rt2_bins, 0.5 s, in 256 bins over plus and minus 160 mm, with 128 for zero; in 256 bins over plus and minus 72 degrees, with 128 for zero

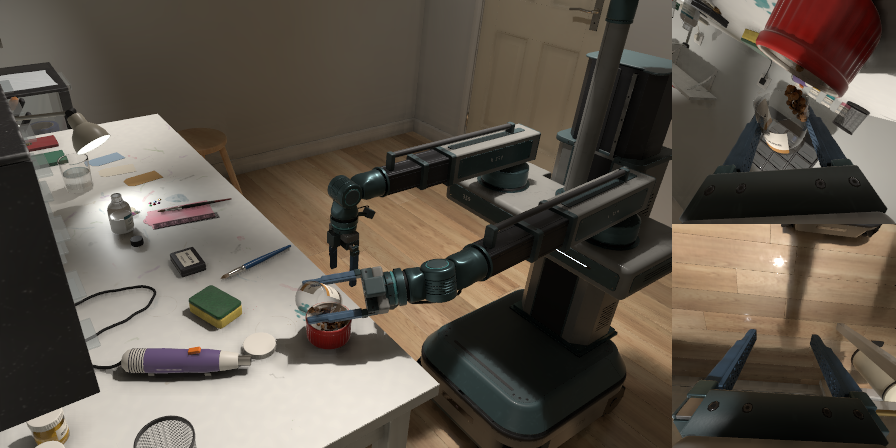R 601 -186 645, 0 0 -100, 0 100 0, 80. L 859 90 851, 89 -44 -13, 29 75 -59, 56. Camera 1260 775 1500, -47 -71 -52, -84 54 1

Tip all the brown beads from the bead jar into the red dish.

0 128 128 128 128 128 128 0 120 121 138 156 109 122 107
